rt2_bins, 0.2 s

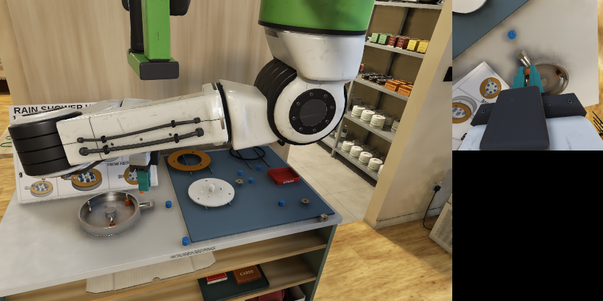R 734 163 949, 0 0 -100, -91 42 0, 12. Base. Camera -5 287 1463, 78 -41 -47, -43 -90 7

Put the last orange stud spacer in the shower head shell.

0 138 165 128 128 128 118 232 128 128 128
